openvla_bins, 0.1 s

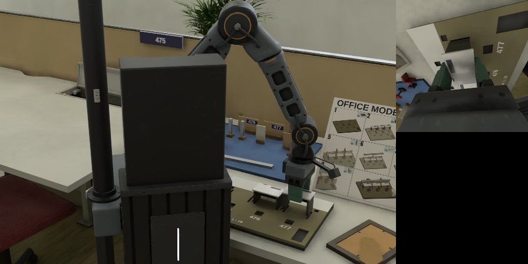R 282 170 1483, 1 92 39, -51 34 -79, 47. Base. Camera 812, 0 -92 -39

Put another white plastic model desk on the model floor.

128 129 129 128 128 128 101 128 128 128
